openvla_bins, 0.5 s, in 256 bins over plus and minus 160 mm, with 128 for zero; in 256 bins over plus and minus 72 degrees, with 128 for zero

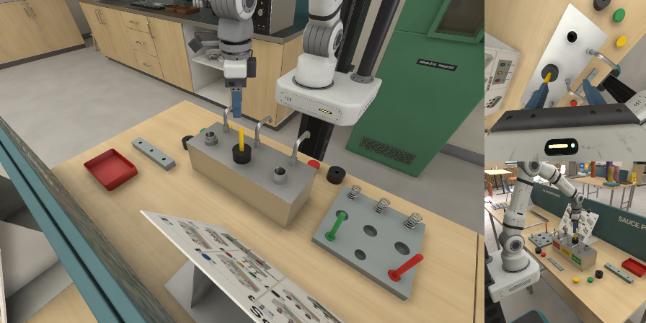R -12 -147 562, 2 71 70, 2 -70 71, 68. Base. Camera 556, -2 -72 -70

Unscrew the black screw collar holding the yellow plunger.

136 176 127 129 151 150 158 128 128 128
